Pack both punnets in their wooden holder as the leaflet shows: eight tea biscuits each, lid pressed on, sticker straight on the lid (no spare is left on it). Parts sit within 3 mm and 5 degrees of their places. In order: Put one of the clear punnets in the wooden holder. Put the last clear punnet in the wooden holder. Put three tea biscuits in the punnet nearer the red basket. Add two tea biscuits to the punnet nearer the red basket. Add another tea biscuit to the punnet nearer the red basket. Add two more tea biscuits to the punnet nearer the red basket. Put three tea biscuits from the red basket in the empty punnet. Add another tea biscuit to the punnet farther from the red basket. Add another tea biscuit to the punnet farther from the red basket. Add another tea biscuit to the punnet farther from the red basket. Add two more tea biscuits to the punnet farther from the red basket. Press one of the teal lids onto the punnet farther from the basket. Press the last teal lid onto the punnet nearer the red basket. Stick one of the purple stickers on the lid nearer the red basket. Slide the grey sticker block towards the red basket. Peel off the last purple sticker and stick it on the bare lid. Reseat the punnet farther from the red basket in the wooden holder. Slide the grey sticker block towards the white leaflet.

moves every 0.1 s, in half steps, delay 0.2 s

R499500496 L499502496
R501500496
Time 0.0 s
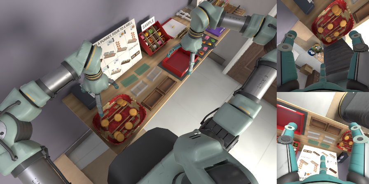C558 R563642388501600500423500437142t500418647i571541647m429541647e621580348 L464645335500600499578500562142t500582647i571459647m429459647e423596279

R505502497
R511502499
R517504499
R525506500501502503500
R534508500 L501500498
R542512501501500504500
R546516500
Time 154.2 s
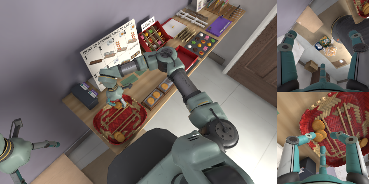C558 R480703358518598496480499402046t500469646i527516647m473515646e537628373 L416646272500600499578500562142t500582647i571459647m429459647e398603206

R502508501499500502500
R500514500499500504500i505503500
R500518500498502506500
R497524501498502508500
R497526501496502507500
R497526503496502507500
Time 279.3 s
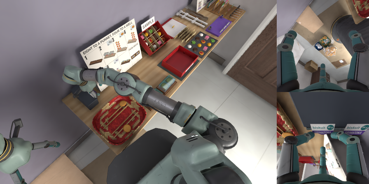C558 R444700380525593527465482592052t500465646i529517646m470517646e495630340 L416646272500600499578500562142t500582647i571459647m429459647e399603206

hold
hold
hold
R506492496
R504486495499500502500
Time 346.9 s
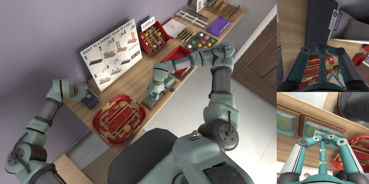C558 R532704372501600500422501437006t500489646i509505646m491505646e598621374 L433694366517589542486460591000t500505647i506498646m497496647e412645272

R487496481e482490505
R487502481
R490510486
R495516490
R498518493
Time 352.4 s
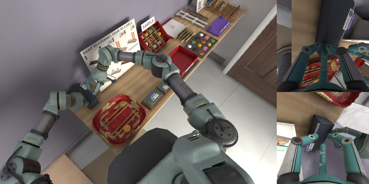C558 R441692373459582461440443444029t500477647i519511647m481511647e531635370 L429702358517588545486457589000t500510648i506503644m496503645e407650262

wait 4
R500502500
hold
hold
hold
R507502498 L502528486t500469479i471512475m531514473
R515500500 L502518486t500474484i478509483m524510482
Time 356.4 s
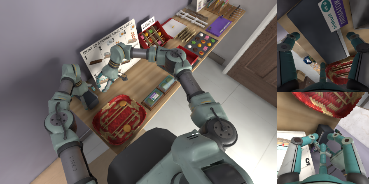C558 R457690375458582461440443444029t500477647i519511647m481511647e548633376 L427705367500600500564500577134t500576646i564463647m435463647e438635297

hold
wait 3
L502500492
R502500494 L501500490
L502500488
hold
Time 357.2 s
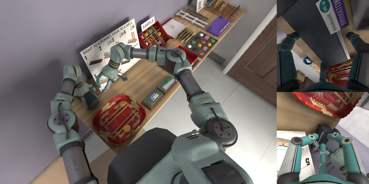C558 R457690375458582461440443444029t500477647i519511647m481511647e548633376 L427707367500600500564500577134t500575646i564463647m435462647e439637298

hold
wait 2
Lt500495500i497501499m504502500
Lt500487500i491505499m510506500
L502500494i491505500m510506500
Lt500491500i490506500m510506500
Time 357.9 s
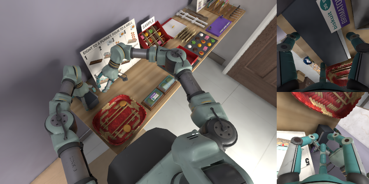C558 R457690375458582461440443444029t500477647i519511647m481511647e549633376 L427707367500600500564500577129t500572646i563464647m438464647e437637297

Lt500495500i489506500m510506500
Lt500496500i490506500m510506500
Lt500508500i490506500m510506500
Li490506500m510506500
Li490506500m499500500
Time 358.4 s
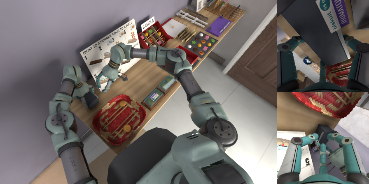C558 R457690375458582461440443444029t500477647i519511647m481511647e549633376 L427707367500600500564500577099t500561646i548472647m452472647e438637297

Lt500498500i500501500m500501500
Lt500481500i488508498m513508498
Lt500469499i475516493m529517493
Lt500463496i464522486m537522486
Li468523487m530523488
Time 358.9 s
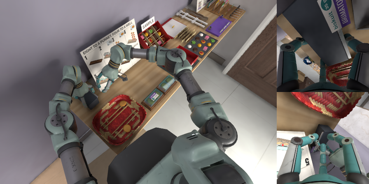C558 R457690375458582461440443444029t500477647i519511647m481511647e549633376 L427707367500600500564500577093t500565647i541475647m457475647e437637297

Li477524489m521524490
Li484525491m516525492
L501498492i485525491
L502498488
L501498484503502499500i480521490m521521490
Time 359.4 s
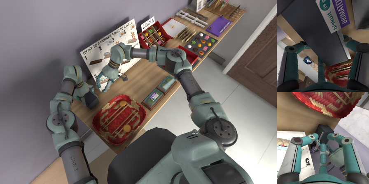C558 R457690375458582461440443444029t500477647i519511647m481511647e549633376 L427707367500600499564501577073t500560646i527476645m472476645e438637298

L501498477503504499500
L503498472501506498500
L503496465501506498500
L503496463501506498500m516522491
L503496463503506499500
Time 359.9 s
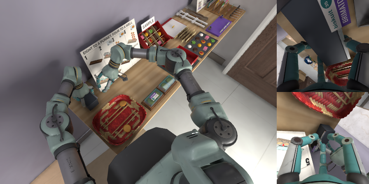C558 R457690375458582461440443444029t500477647i519511647m481511647e549633376 L427707365499600499565501576070t500560646i526477645m476475645e434636295

L503496463503506499500m513523491
L503496463
L503496463501504498500m513524491
L503494463501504498500
L503494463501504498500m512525491
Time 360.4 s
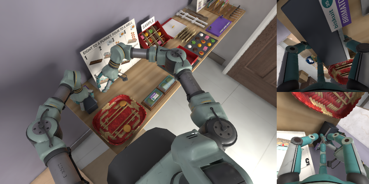C558 R457690375458582461440443444029t500477647i519511647m481511647e549633376 L428707358499600499569501573070t500560646i525477644m477475644e425635288

L503494465501504496500
L502494467501504496500
L503494470501504496500m512526491
L502494475
L502494482503502499500i483520491m511527491
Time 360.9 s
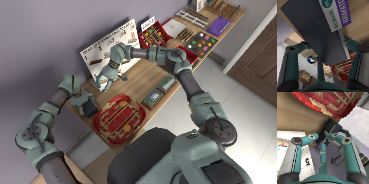C558 R457690375458582461440443444029t500477647i519511647m481511647e549633376 L428707352500600499571501570070t500560646i525477644m477475644e420634283

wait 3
L502494494
Lm511528490
hold
R501500496
L502498494
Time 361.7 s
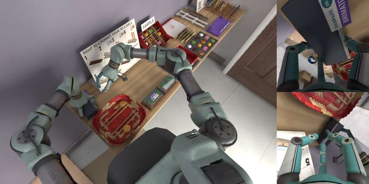C558 R457690375458582461440443444029t500477647i519511647m481511647e549633376 L428707351499600499572501569070t500561646i525477644m477476645e419633282

L502500494t500476499i488515494m511520493
Lt500492501i496505499m504506499
Lt500501500i501500500m499500500
Lt500501500i502499500m498499500
Lt500501500i503498500m496499500
L501500496501500498500t500502500i503498500m495498500
Lt500501500i515496501m483495501
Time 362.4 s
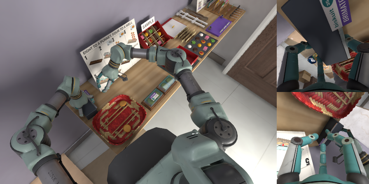C558 R457690375458582461440443444029t500477647i519511647m481511647e549633376 L428707350499600499572501569074t500565645i526476645m476474645e419634282

Lt500499501i516497502m481497502
Lt500497501i514498501m484500501
Lt500496501i508500500
Lt500501501i508498500m492499500
Lt500508500i512495500m489496500
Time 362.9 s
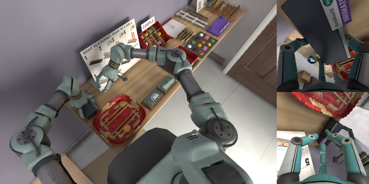C558 R457690375458582461440443444029t500477647i519511647m481511647e549633376 L428707350500600499572500569096t500566646i542473646m458471646e418634282

Lt500511500
Lt500508500m494497500
Lt500499500
Lt500494500
Lt500498500i505498500m495497500
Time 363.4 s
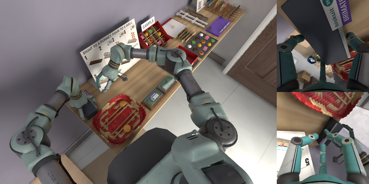C558 R457690375458582461440443444029t500477647i519511647m481511647e549633376 L428707350500600499572500569117t500572647i555468646m445468647e418634282

Lt500502500i506497500m494496500
Lt500501500
Lt500498500i503498500
hold
Lm499500500
hold
L501494498
L501484496e501500503
L501470496e500488500
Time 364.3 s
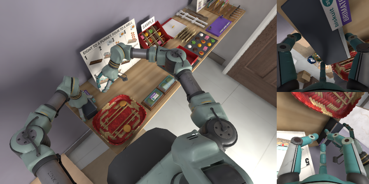C558 R457690375458582461440443444029t500477647i519511647m481511647e549633376 L428707350500600499572500569126t500571647i561464647m439464647e418634282

L501458496
L499450497
L501450498t500496500i496502500m503502500
L503460499503494497500t500495501i494503501m505503501
L504472501506486494500t500487501i484510502m516509502
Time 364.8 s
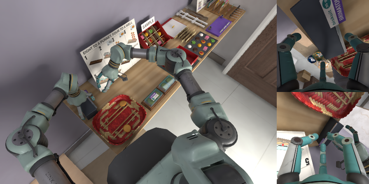C558 R457689375458582461440443444029t500477647i519511647m481511647e549633376 L428699350500600500572500569125t500570647i561465647m439465647e418629281

L504484501508476488500t500495500i495503500m505503500
L504490501511470485500t500493499i495503499m508505499
L504494501514464481500t500496500i493504499m507504499
L504496501517460480500t500494499i491505499m508505499
L503498503517458478500t500493500i490506500m510506500
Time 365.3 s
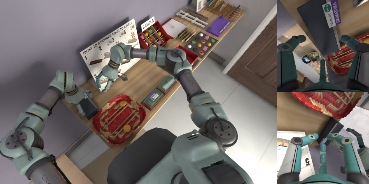C558 R457690375458582461440443444029t500477647i519511647m481511647e549633376 L429695351506600505562492578101t500560647i551471647m450471647e416629279

L503498503517456478500t500491500i490506500m510506500
R495502496 L505500504517456478500t500492500i490506500m510506500
R487504496 L505500504517456478500t500493500i490506500m511506500
R477508493 L503502503517456478500t500489500i489506500m511506500
R469510492 L504504501517458478500t500488500i489506500m511506500
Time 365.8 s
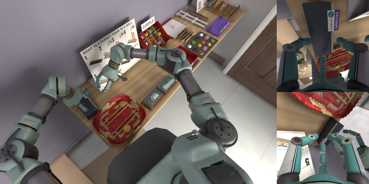C558 R456690375458582461440443444029t500477647i519511647m481511647e548633376 L430694353518596521532474591069t500547647i534480647m466480647e409636270

R463510490502502501500 L504504501517462480500t500488500i489506500m511506500
R461510490 L504506499514466483500t500495500i495503500m505503500
R461510490 L506506502511474487500t500495500i495503500m505503500
R461512492 L504508501509480490500t500495500i495503500m505503500
R461512492 L506512502t500495500
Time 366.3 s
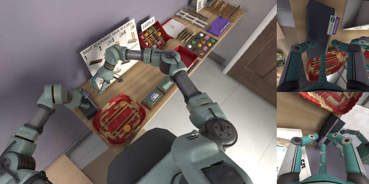C558 R450691374458582461440443444029t500477647i519511647m481511647e542634374 L431695354522591535506463593042t500534647i523487647m478487647e407642264

R461512490 L504518501t500495500i495503500m505503500
R463512490501502503500 L504522501t500495500i495503500m505503500
R467512492 L504524499t500495500i495503500m505503500
R472512497 L503524499t500495500i495503500m505503500
R479512500 L503524499t500495500i495503500m505503500
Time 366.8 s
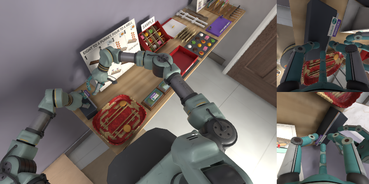C558 R441694372457582462440443444029t500477647i519511647m481511647e532636371 L431698355523589540499460592024t500526647i515491647m485491647e406647262

R484514503 L501524498t500495500i495503500m505503500
R491514503 L503524497t500495500i496502500m506503499
R494510504 Lt500495500i497501501m506503499
L504518499t500495500i497500501m506503500
R499504502 Lt500495500i496500501
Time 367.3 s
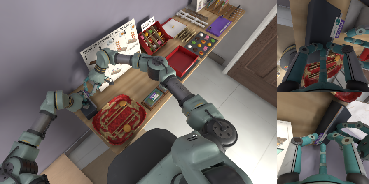C558 R437696373457582462440443444029t500477647i519511647m481511647e527638368 L431701354523589540499459591008t500518647i508498646m491496647e406648261

Lt500495500m505501500
Lt500494500
Lt500494500
Lt500494500
Lt500493499
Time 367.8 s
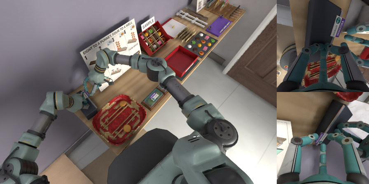C558 R437696373457582462440443444029t500477647i519511647m481511647e527638367 L431700354523589540499459591001t500511648i506499647m492497648e406648261

R504502501 Lt500493496i492502496m510504495
R503504503 Lt500484490i481509487m521511486
Lt500476483i471515475m532517474
Lt500472481i467518470m535518469
hold
hold
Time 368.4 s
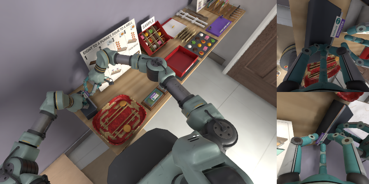C558 R437696374457582462440443444029t500477647i519511647m481511647e527639367 L431701354523589540499459591000t500508646i504499646m494499646e407649261

hold
R501506498
R497510495
R494514492
R492516491
R492518491
R492520491
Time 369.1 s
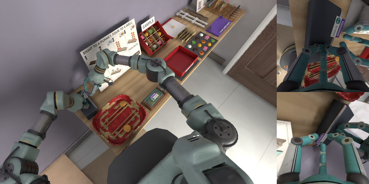C558 R436698373457582462440443444029t500477647i519511647m481511647e526639367 L431701354523589540499459591000t500507646i504499646m494499646e407649261

R492518491
R494516492
R496512494
R497508495
hold
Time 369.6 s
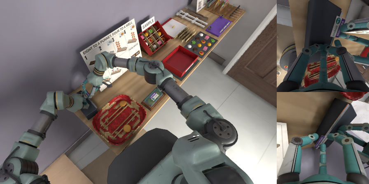C558 R434701371457582462440443444029t500477647i519511647m481511647e524641365 L431701354523589540499459591000t500507646i504499646m494499646e407649261

hold
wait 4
R503502497
hold
hold
hold
